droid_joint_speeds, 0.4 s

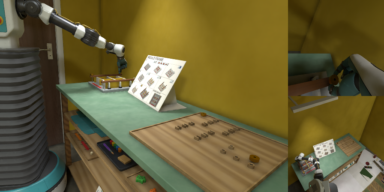R joints 1 65 65 74 -43 -12, 386 -692 874, 0 1 -100, 97 -25 0, 14, tips 15 26 124, 15 67 126, 7 43 74, -10 40 66, -21 40 59. Torso joints 395. Base. Camera -1259 -631 1126, 95 -16 -27, -15 -99 5

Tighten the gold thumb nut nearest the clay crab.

[-0.21, -0.06, 0.29, -0.96, 0.04, 1.49, 1.00, 0.007, 0.061, -0.022, 0.013, -0.062, -0.026, 0.000, 0.000, -0.007, 0.000, 0.000, -0.006, -0.001, 0.000, -0.005, 0.000, 0.000, 0.000, 0.000]
